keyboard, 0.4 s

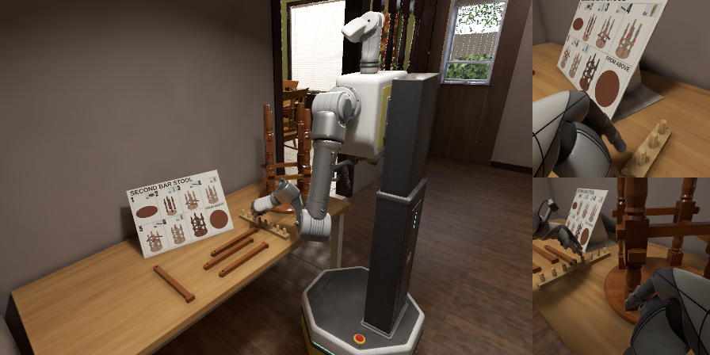R 336 672 1456, -19 82 -54, -95 0 32, 73, tips 9 -10 133, 16 110 135, 6 47 80, -11 43 72. L -63 733 1312, -11 82 56, 98 0 19, 17, tips 15 -26 134, 17 -73 135, 7 -47 80, -11 -43 72. Base. Camera 1411, -2 39 92, 100 4 0

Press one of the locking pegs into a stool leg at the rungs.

R> x1 L> a1 w1 x9 thumb 2 -13 -2 index 1 7 -2 middle 0 0 -2 ring 1 -1 -2
